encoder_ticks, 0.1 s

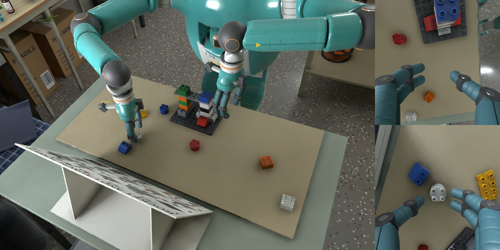R joints 102 55 -65 90 88 -93 -149, 558 -148 53, 0 0 -100, -90 -44 0, 43, tips 0 -31 145, 12 30 146, -12 29 146. L joints 124 67 -81 117 106 -86 57, 438 124 134, 0 -1 -100, -94 34 0, 42, tips 0 30 145, 12 -29 146, -12 -29 146. Torso joints 385. Base. Camera 1056 305 784, -59 -31 -75, -38 92 -8
3209,2671,1303,3072,3047,988,357,43,0,-31,145,12,30,146,-12,29,146,3455,2805,1129,3378,3252,1074,2697,42,0,30,145,12,-29,146,-12,-29,146,385,0,0,2048

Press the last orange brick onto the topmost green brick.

3210,2672,1303,3072,3048,987,358,43,0,-31,145,12,30,146,-12,28,146,3425,2846,1124,3361,3231,1075,2540,43,0,30,145,12,-29,146,-12,-29,146,385,0,0,2048
